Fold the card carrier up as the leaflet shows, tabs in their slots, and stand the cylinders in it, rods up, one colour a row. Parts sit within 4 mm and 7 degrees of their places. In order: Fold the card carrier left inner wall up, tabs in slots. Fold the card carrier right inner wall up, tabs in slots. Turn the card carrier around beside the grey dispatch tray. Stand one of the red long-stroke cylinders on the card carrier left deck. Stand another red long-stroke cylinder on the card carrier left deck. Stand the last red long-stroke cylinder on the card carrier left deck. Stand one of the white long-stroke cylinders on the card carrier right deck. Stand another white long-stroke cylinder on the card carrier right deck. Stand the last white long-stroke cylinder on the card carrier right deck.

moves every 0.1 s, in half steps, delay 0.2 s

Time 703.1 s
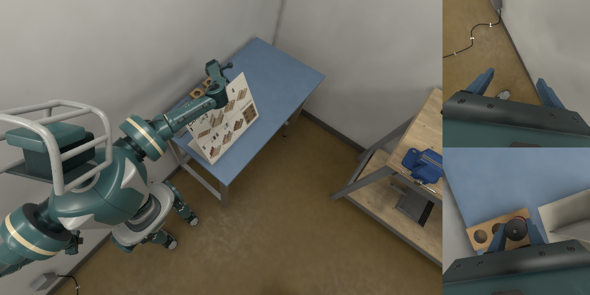C565 R505759474527593523565500424039e496679391 L298831260466594500486495599090e295713230

R504518499500502500500
R502526498
R498528498
R500534500
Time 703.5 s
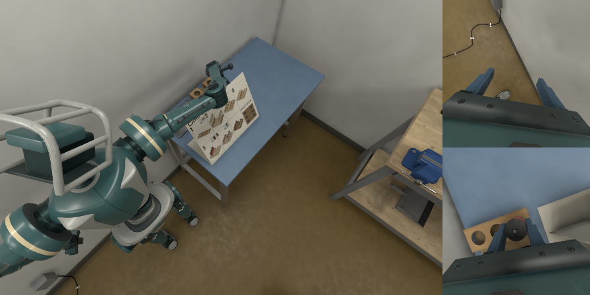C565 R505763473527593523565500424039e495680393 L298831260466594500486495599090e295713230

R500538500
R500530500
R502518500
R500508498
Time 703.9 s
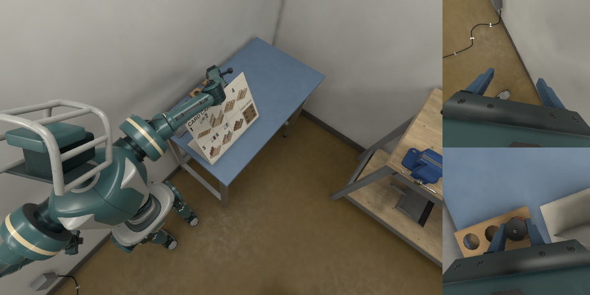C565 R505770473527593523565500424039e492680396 L298831260466594500486495599090e295713230

hold
R500500500
hold
R500500500500500500510
R500500500500500500509
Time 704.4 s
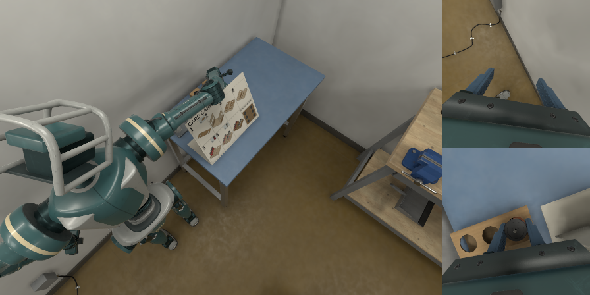C565 R505771473527593523565500424039e492680397 L298831260466594500486495599090e295713230

hold
hold
R500494500
R500462500
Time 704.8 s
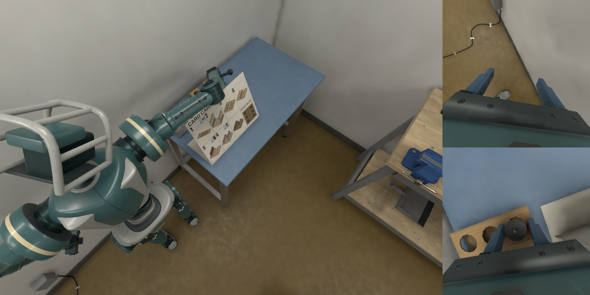C565 R505771473527593523565500424048e492680397 L298831260466594500486495599090e295713230

R495430497500498498505e529498465
R473426481496496493500e529496465
R448436466493494485500e521490475
R424454451492492481500e513490483
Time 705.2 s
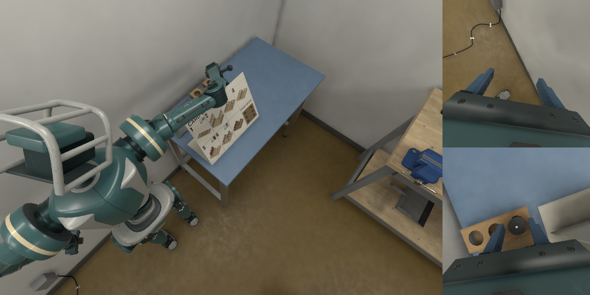C565 R504762473528593523566499424053e495680393 L299831260466594500486495599090e295713230

R408472442490490484500
R398484436491490488500
R396492434492488491500
R394498435493484495500
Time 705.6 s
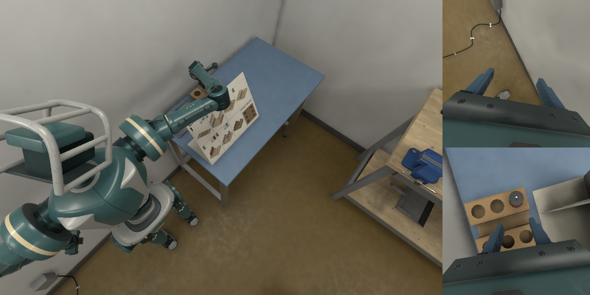C565 R487753462537591519569486429053e498678388 L298831260466594500486495599090e295713230

R394504433494482499500e491506514
R394510433497480505500
R392516435498478511500
R392524437501474516500
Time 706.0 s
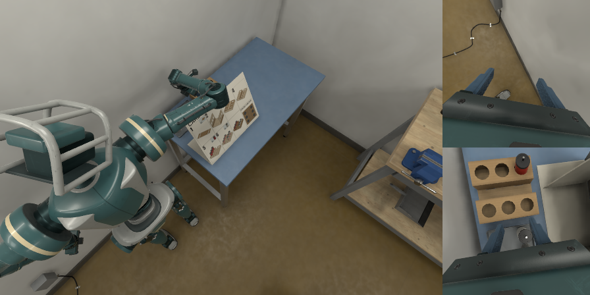C565 R461753447536591522578483440053e496677391 L299831260466594500486495599090e295713230

R395530441504472520500
R420530454505474522500
R451526472504480518500
R477516487503488512500
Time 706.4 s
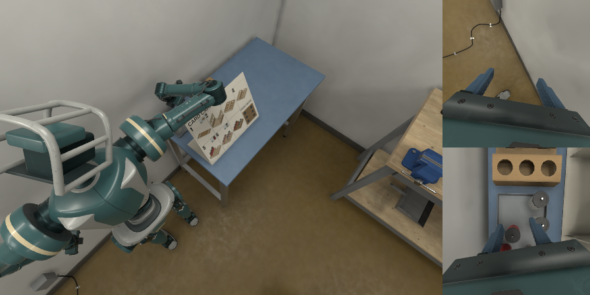C565 R440758436520593530590495456053e494677394 L298831260466594500486495599090e295713230

hold
R500502500
hold
hold
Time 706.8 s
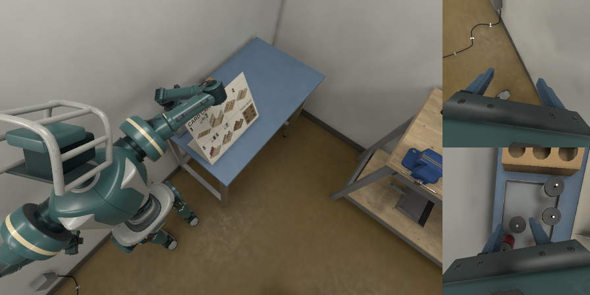C565 R437760434513594532592500461053e494677394 L298831260466594500486495599090e295713230

hold
R500522502
R501544504
R498550502
R498542500500500500481
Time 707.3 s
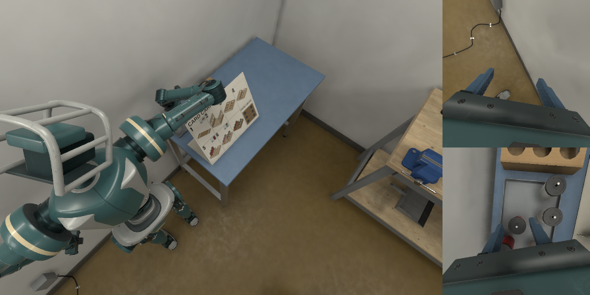C565 R437765434513594532592500461053e492677396 L299831260466594500486495599090e295713230

R500524500
hold
hold
R500496502
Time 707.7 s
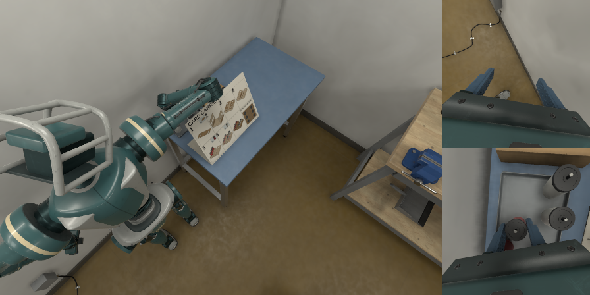C565 R437771435514594532592500461040e490678399 L298831260466594500486495599090e295713230

R506478507498502500500
R514456517496506501493e524498477
R538448545492512502504e529500465
R565452574490516502500e526500468
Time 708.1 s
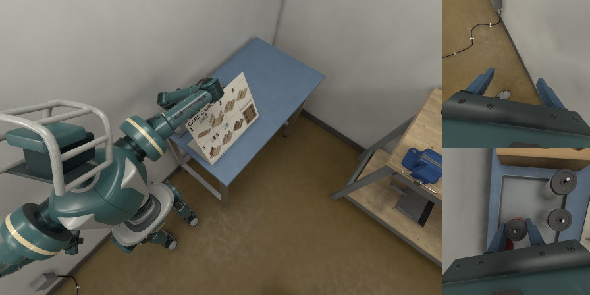C565 R438768436514594531592500460039e491678398 L298831260466594500486495599090e295713230

R582466589492518502500e516500480
R589476591496518499500e506502490
R591484589500516498500
R595486588502516498500
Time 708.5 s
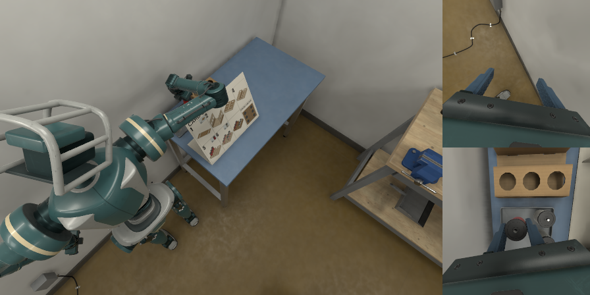C565 R455758453516596523585498448039e496678391 L299831260466594500486495599090e295713230

R599488587503516497500
R598490585505516497500
R601496581507516496500
R600502575509516496500
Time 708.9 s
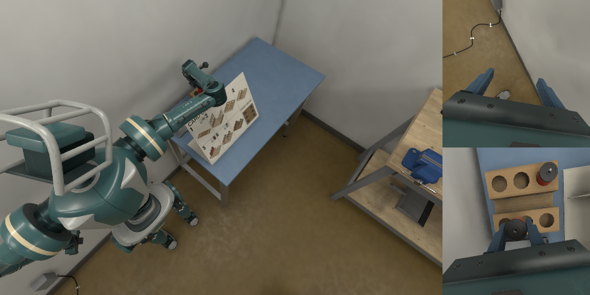C565 R474756469519596522579498439039e495678393 L299831260466594500486495599090e295713230

R575516553509512496500
R544526532507508496500
R519518512
R505506503
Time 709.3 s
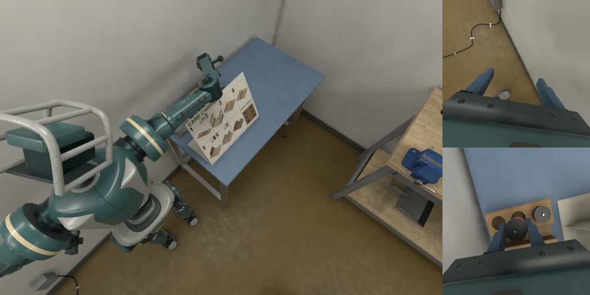C565 R493759483524594525572500431039e489679400 L299830260466594500486495599090e295713230

hold
hold
R502508500
R503516497
R503524497
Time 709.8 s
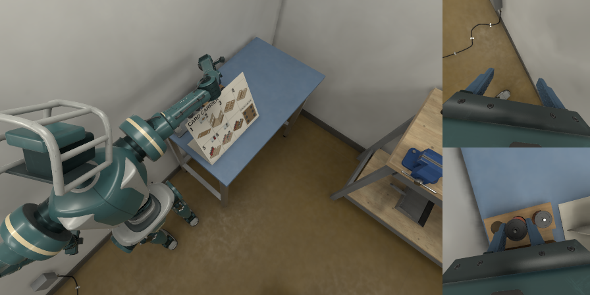C565 R494760483524594525572500431039e488679401 L298831260466594500486495599090e295713230

R502528500
R500534500
R500550500
R500556500
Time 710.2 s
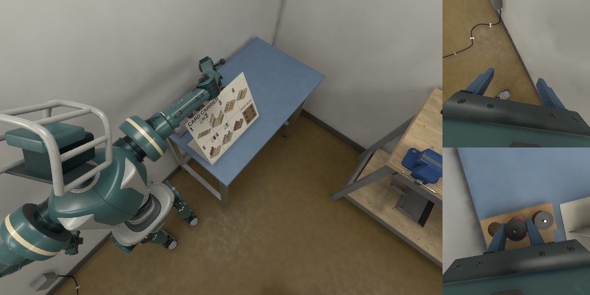C565 R494763483525593526572500431040e486679403 L298831259466594500486495599090e295713230

R503528503
R499504496
hold
hold
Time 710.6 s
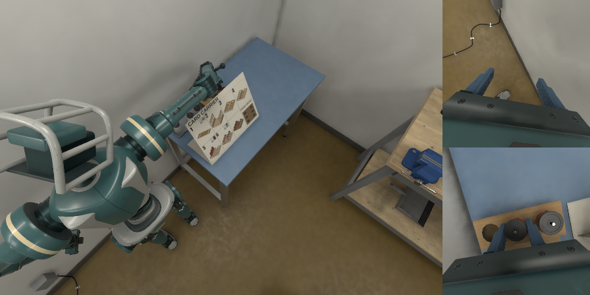C565 R494771483524594525572500431040e484680405 L299831260466594500486495599090e295713230

R500500502
R500498500500500500510
R498498500500500500508
R500500500
